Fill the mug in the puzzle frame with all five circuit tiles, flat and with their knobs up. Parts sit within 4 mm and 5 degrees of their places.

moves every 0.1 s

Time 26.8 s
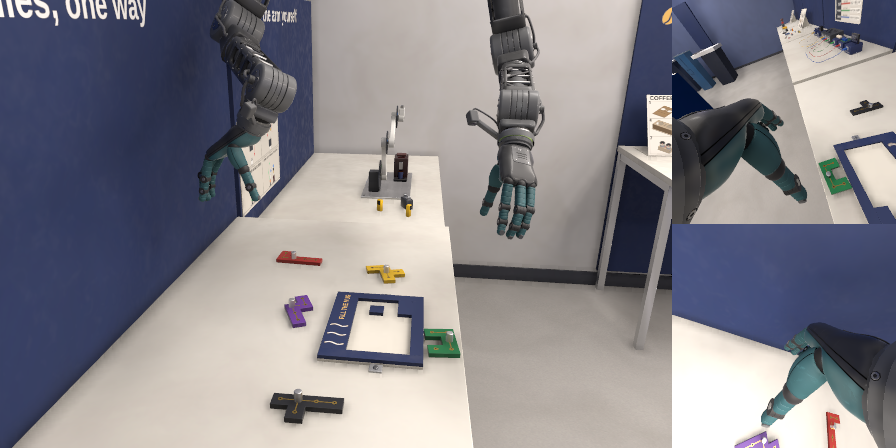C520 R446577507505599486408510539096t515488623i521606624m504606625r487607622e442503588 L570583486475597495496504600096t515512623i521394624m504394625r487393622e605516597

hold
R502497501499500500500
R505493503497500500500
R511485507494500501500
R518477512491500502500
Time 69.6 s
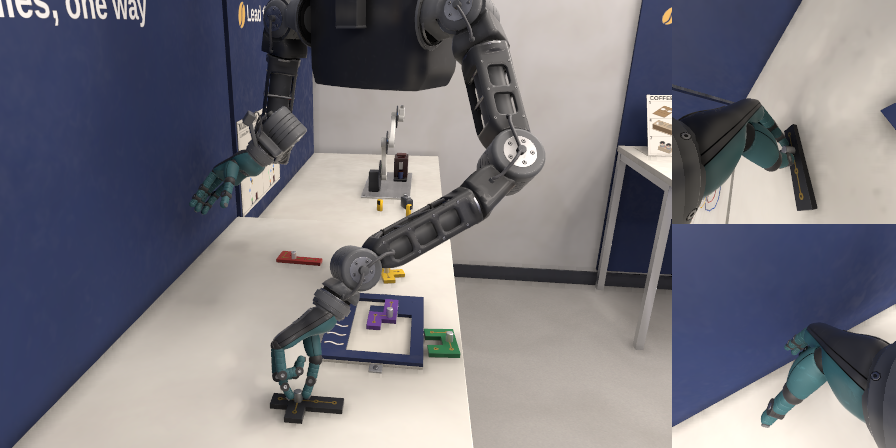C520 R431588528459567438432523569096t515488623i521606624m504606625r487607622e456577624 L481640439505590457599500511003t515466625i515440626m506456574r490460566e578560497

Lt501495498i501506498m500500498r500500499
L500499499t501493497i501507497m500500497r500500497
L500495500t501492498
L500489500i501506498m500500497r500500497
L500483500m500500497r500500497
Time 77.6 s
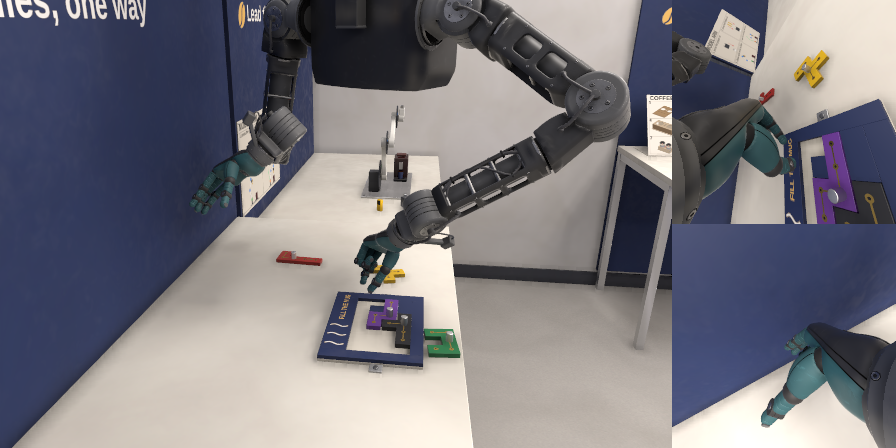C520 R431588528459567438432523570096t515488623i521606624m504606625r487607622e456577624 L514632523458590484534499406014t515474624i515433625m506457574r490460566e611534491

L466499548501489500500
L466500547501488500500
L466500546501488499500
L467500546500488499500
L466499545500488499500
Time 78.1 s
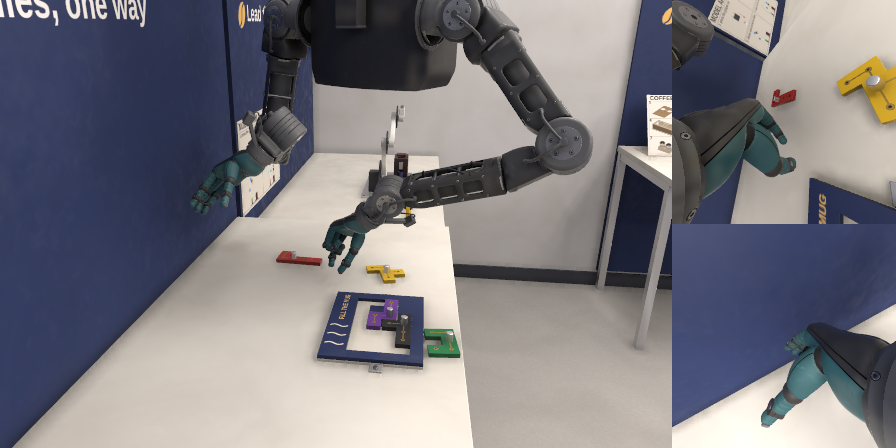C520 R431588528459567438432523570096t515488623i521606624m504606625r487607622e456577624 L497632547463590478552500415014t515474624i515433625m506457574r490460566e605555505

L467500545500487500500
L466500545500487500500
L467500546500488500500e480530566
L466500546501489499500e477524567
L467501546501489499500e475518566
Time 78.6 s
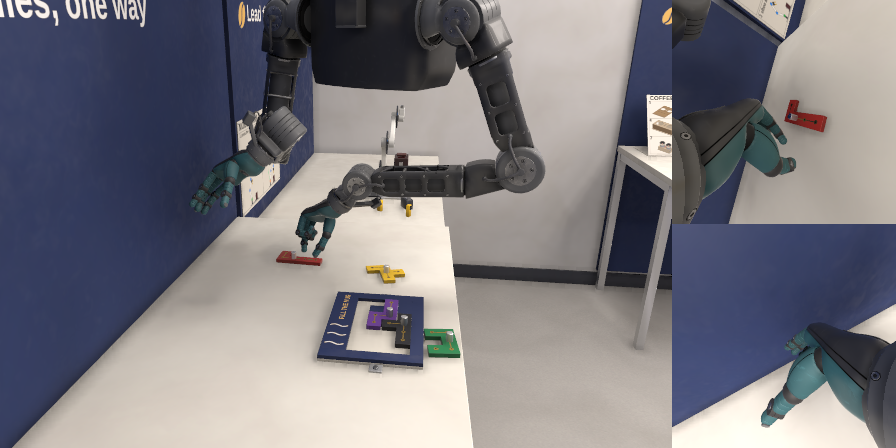C520 R431588528459567438432523570096t515488623i521606624m504606625r487607622e456577624 L481632570470591472569500428014t515474624i515433625m506457574r490460566e596572536

L468501544500489500500e474511562
L474503537500490500500
L480505528500493500500
L488506516500496500500
L495504508
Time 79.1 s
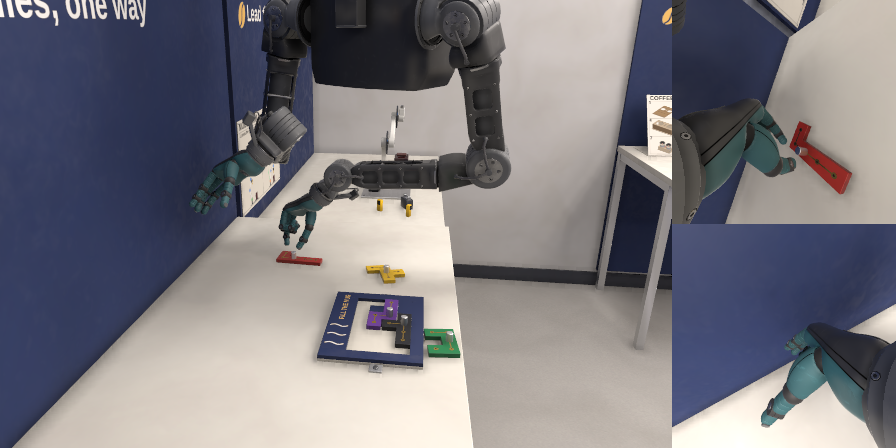C520 R431588528459567438432523570096t515488623i521606624m504606625r487607622e456577624 L470634585474591468578500437014t515474624i515433625m506457574r490460566e586575560

L499502502
L500501500
hold
hold
L501504500
L501508500
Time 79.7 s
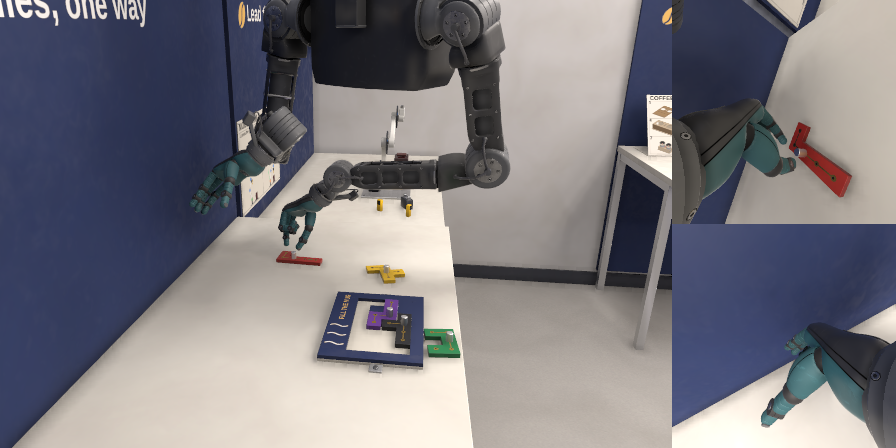C520 R431588528459567438432523569096t515488623i521606624m504606625r487607622e456577624 L470634585474591468578500437014t515474624i515433625m506457574r490460566e586575560

L501511500
L501512500
L500511500
L500509500
L499505500
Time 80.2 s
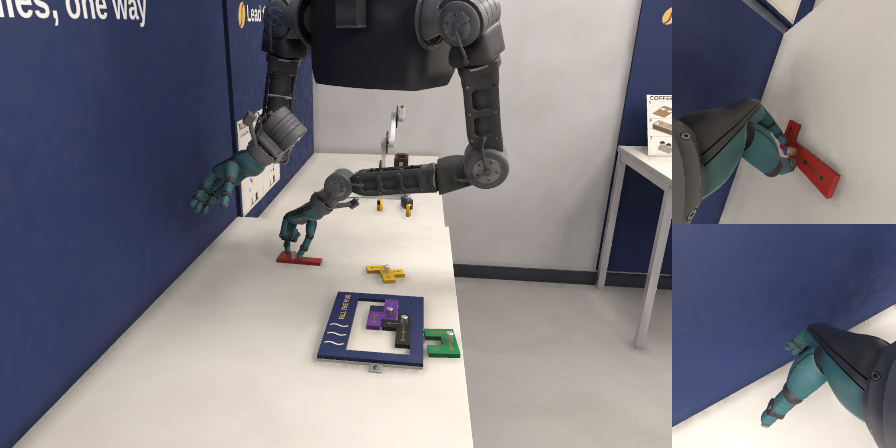C520 R431588528459567438432523569096t515488623i521606624m504606625r487607622e456577624 L471640585474591468578500437014t515474624i515433625m506457574r490460566e585575560

L500502500
hold
Lt500495500i501504500
hold
Li500504500
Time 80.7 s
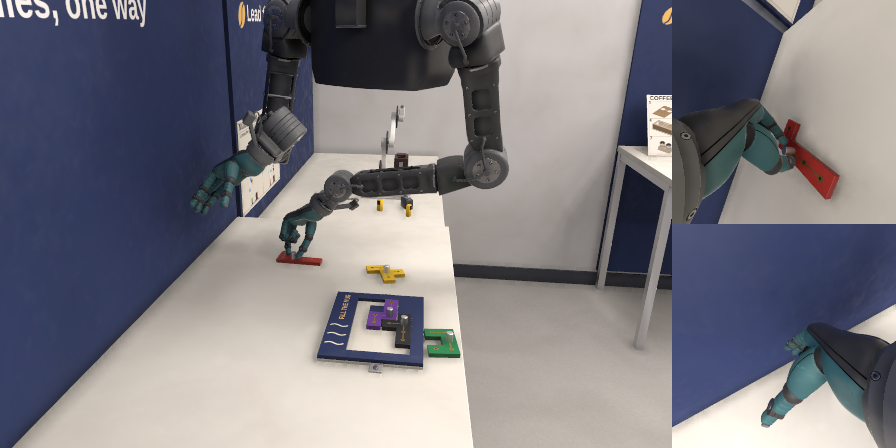C520 R431588528459567438432523569096t515488623i521606624m504606625r487607622e456577624 L470640585474591468578500437008t515470624i516436625m506457574r490460566e585575560

Lt500496500i500504500
Lt500496500i500504500
Li500505500
Lt499496500i500505500
Lt500499500i500501500
Lt500495498i501505498m500500499r500500499
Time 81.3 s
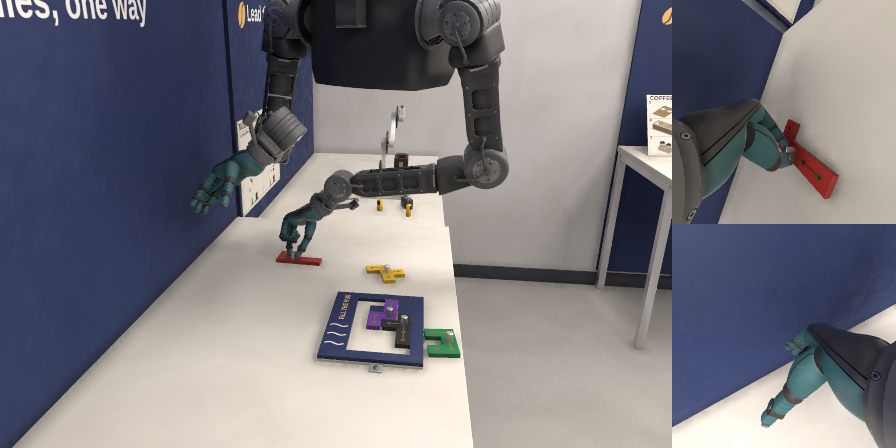C520 R431588528459567438432523569096t515488623i521606624m504606625r487607622e456577624 L470640585474591468578500437003t515466625i516440626m506457574r490460566e585575560

Lt501493497i501506497m500500497r500500497
L500499499t501491498i501508498
L500494500m500500497r500500497
L500489500m500500497r500500497
L500483500t500493498m500500497
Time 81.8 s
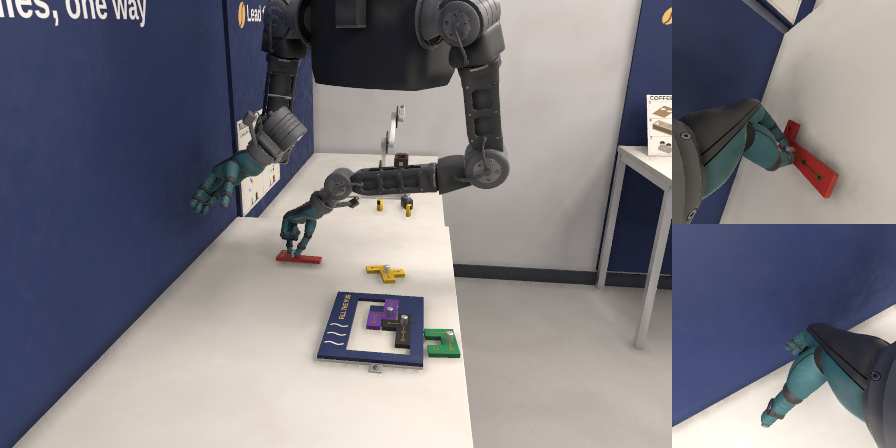C520 R431588528459567438432523569096t515488623i521606624m504606625r487607622e456577624 L471638585474591468578500437002t515465625i516441626m507456570r490460562e585575560

L500480500m500500497r500500497
L500486500
L500494500m500500497r500499498
hold
hold
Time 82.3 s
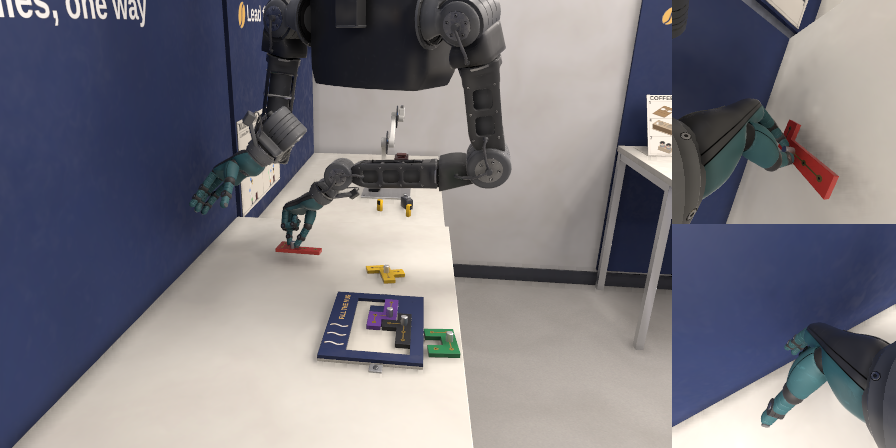C520 R431588528459567438432523569096t515488623i521606624m504606625r487607622e456577624 L471633585474591468578500437002t515465625i516441626m507456566r490459558e586575560

L502497496499502500500t501492498m500499498r500499499
L505493491500505500500
L511490482500510500500
L515491475500514500500
L519494470500518500500
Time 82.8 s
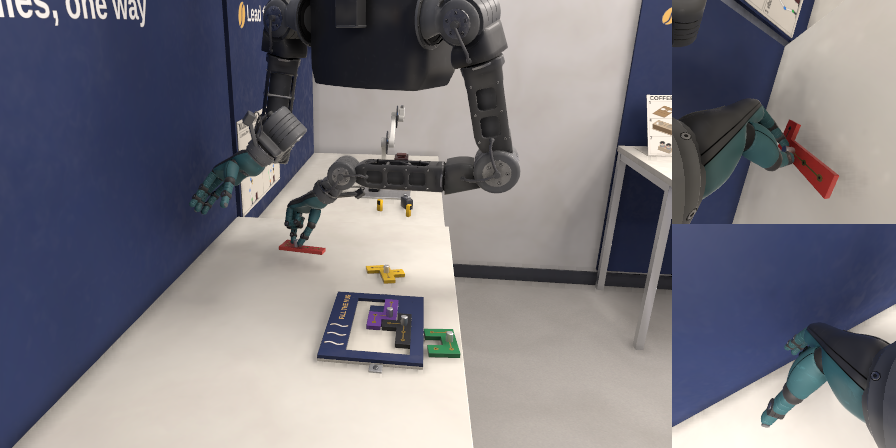C520 R431588528459567438432523569096t515488623i521606624m504606625r487607622e456577624 L474630579470591471569500428002t515465625i516441626m507455564r490458557e589575548

L520498468501520500500
L520500466501520500500
L520500466501520499500
L520500466501520499500
L520500466501520499500e502475447
